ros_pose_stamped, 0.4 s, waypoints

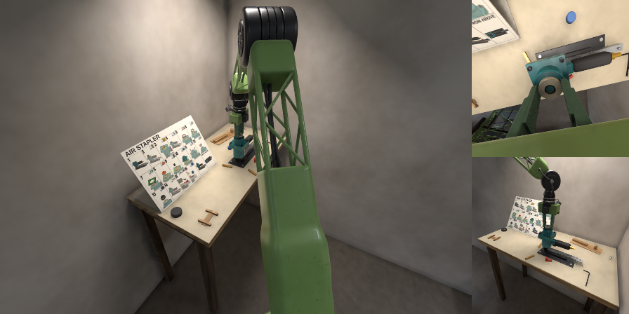R 893 -230 176, 2 -1 -100, 60 -80 2, 38. Base. Head -23 35. Camera 21 160 707, 75 -32 -57, -39 -92 0
pose: {position: {x: 0.8931, y: -0.2303, z: 0.1765}, orientation: {x: 0.948, y: 0.319, z: 0.006, w: 0.006}}
gripper: {position: 0.0378}
base: {forward: 0.0000, left: 0.0000, turn_left: 0.000}
head: {pan: -0.403, tilt: 0.612}

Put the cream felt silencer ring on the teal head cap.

pose: {position: {x: 0.8931, y: -0.2303, z: 0.1701}, orientation: {x: 0.948, y: 0.319, z: 0.006, w: 0.006}}
gripper: {position: 0.0000}
base: {forward: 0.0001, left: -0.0001, turn_left: 0.000}
